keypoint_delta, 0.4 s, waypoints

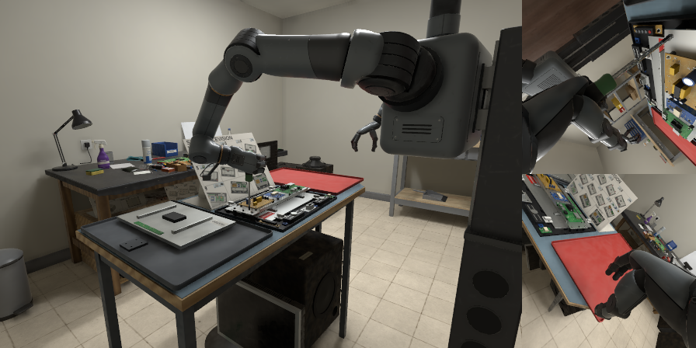R 505 186 1374, 0 100 0, -98 0 22, 63, tips 16 7 123, 27 86 125, 6 86 125, -16 86 121. L 4 183 956, 59 16 79, -77 -18 62, 30, tips 17 6 123, 24 -40 68, 6 -39 65, -13 -40 60. Base. Camera 370, 0 22 98, 100 1 0

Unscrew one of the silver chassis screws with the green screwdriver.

R501500498494500503503499501t500501500i500499500m500501500r500500500 L491499510548501472536503448t500500500i500499499m500499495r500500499 B500500500
